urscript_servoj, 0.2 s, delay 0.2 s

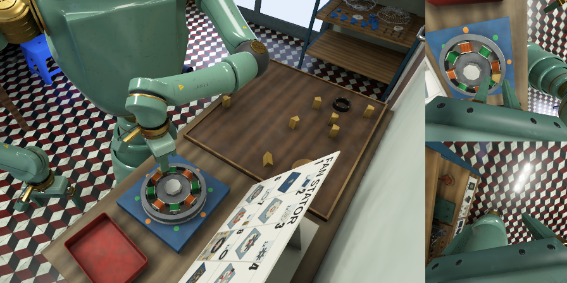R joints 70 71 -125 119 -155 54 -92, 250 -351 686, 0 0 -100, -49 -87 0, 108. L joints 80 3 -81 90 114 -122 38, 426 -52 916, 0 1 -100, -100 -3 0, 27. Torso joints 306. Base. Camera 863 -155 1491, -57 33 -75, 48 88 1
servoj([1.2192, 1.2324, -2.1835, 2.0720, -2.7080, 0.9488, -1.6052]) # right
rq_move(5) # right
servoj([1.4046, 0.0526, -1.4085, 1.5775, 1.9930, -2.1288, 0.6688]) # left
rq_move(193) # left
set_torso([0.306])
set_base([0.000, 0.000, 0.0000])

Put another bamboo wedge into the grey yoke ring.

servoj([1.4093, 0.2015, -1.4089, 1.6996, 2.0097, -2.1136, 0.6910]) # left
rq_move(184) # left
set_base([0.000, 0.000, -0.0003])
